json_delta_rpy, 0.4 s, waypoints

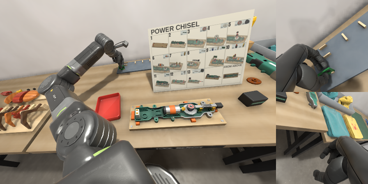R 431 -273 154, 2 -9 -100, 98 20 0, 18, tips 15 24 124, 15 70 125, 6 43 74, -10 41 66, -22 39 59. L 360 669 43, 0 0 -100, -61 -79 0, 13, tips 16 -36 122, 23 -63 124, 6 -63 124, -10 -40 64, -21 -39 58. Base. Head 54 39. Camera 142 71 377, 32 63 -71, 80 -58 -16

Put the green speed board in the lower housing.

{"right": {"position": {"x": -0.1, "y": -0.1, "z": 0.0}, "thumb": {"thumb_x": -0.7, "thumb_y": -0.2, "thumb_z": 0.0}, "index": {"index_x": -0.1, "index_y": -0.3, "index_z": -0.1}, "middle": {"middle_x": -0.2, "middle_y": 0.5, "middle_z": -0.2}, "ring": {"ring_x": 0.0, "ring_y": 0.2, "ring_z": -0.7}, "little": {"little_x": 0.1, "little_y": 0.2, "little_z": -0.7}}, "left": {"position": {"x": -0.1, "y": 0.4, "z": -2.1}, "rotation": {"roll": 0.0, "pitch": -0.1, "yaw": 0.1}, "grip": 0.20, "thumb": {"thumb_x": -1.0, "thumb_y": 6.3, "thumb_z": 2.2}, "index": {"index_x": 0.1, "index_y": -0.6, "index_z": 0.6}, "middle": {"middle_x": 0.0, "middle_y": -1.9, "middle_z": 0.9}, "ring": {"ring_x": -0.5, "ring_y": 0.2, "ring_z": 1.8}, "little": {"little_x": 0.1, "little_y": 0.2, "little_z": 1.8}}, "base": {"forward": 0.0, "left": -0.1, "turn_left": 0.0}}
